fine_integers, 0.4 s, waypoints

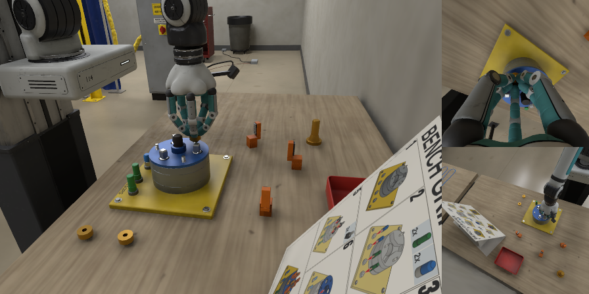R 435 -96 117, 0 0 -100, -37 -93 0, 12, tips 0 -14 147, 13 -4 146, 8 11 147, -9 10 146, -13 -5 146. Base. Camera 626 -697 392, -19 87 -46, 98 20 -4
43517,-9608,11729,30852,-5907,-39,1184,0,-1408,14667,1340,-375,14642,810,1148,14664,-872,1047,14642,-1270,-492,14648,0,0,0

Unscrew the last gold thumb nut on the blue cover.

43454,-9585,11200,30447,7637,-10,1221,0,-1407,14666,1340,-440,14610,881,1096,14645,-772,1247,14742,-1374,-391,14747,4,-2,0
